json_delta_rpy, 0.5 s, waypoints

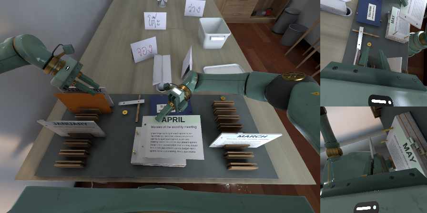R 379 13 910, -74 64 -21, 14 -15 -98, 5. L 480 272 952, -4 -64 -76, -100 -1 6, 26. Base. Head 2 56. Camera 145 2 1342, 56 2 -83, 3 -100 0

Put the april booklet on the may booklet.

{"right": {"position": {"x": -4.1, "y": 13.5, "z": -29.1}, "rotation": {"roll": -0.1, "pitch": 3.0, "yaw": -0.5}, "grip": 0.00}, "left": {"position": {"x": 9.8, "y": 42.4, "z": -6.8}, "rotation": {"roll": 0.2, "pitch": -3.5, "yaw": -0.1}}, "base": {"forward": 0.2, "left": 0.4, "turn_left": 0.0}}
